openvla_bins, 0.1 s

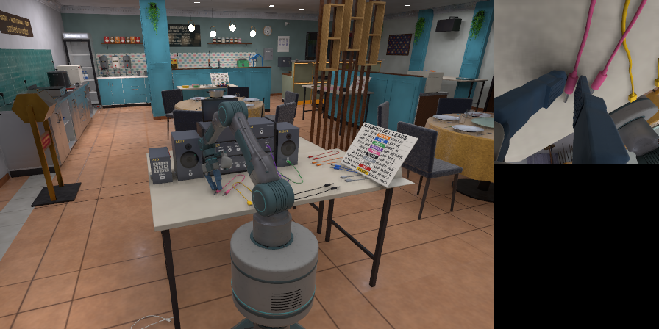R -150 127 1595, 27 96 -4, 83 -26 -49, 17. Base. Camera 1511, -1 -93 -36

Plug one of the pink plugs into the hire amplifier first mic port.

128 129 128 128 128 128 39 128 128 128
